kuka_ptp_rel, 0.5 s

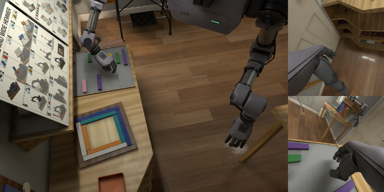R joints -44 63 91 114 -57 -120, 125 -474 867, 0 7 -100, 5 100 7, 32, tips 15 23 124, 23 71 126, 5 70 125, -11 40 66, -27 38 59. L joints -32 9 126 6 -80 6, 225 297 915, -38 0 -92, -92 -1 38, 96, tips 15 12 123, 26 -105 124, 5 -106 125, -16 -106 122, -40 -102 103. Torso joints 705. Base. Camera 815 157 1881, -49 -29 -82, -47 88 -3

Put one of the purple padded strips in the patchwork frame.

R: PTP_REL {A1 0.12, A2 0.17, A3 -0.15, A4 0.16, A5 -0.06, A6 -0.07}
R: GRIP(32.3)
L: PTP_REL {A1 0.25, A2 -0.38, A3 -0.10, A4 -0.18, A5 -0.11, A6 -0.23}
SET_base({forward -22.8, left 30.2, turn_left -0.94})
